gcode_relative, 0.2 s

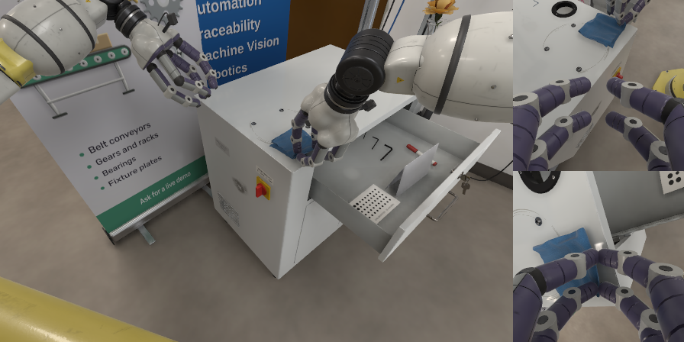R 764 45 885, 32 22 -92, -73 -57 -39, 0, tips 29 -9 233, 29 10 233, -29 11 235, -29 -13 237. L 828 399 981, 1 -71 -70, -100 -1 0, 22, tips 30 24 234, 29 -24 235, -29 -24 235, -29 24 235. Camera 149 23 1401, 67 20 -71, 29 -96 0

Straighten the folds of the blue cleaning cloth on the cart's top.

T1 G91 G1 X-10.7 Y-5.8 Z-1.1 A4.8 B-6.2 C-1.2 S0.0
T2 G91 G1 X0.0 Y-0.1 Z0.0 A0.0 B0.0 C0.0 S22.2
